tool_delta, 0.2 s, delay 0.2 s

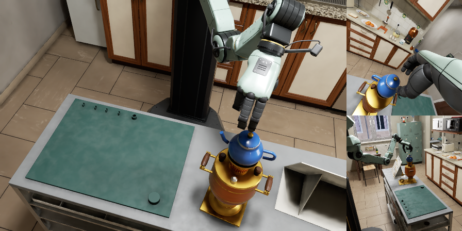R 232 628 521, -3 99 -13, -51 -13 -85, 51, tips 19 21 149, 31 92 150, 8 91 150, -13 48 80. Base. Camera 1093, 3 77 64, 100 -4 0

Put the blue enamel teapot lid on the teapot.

R479469487488500498533t500482500i500518500m500518500r500500500 B500500500
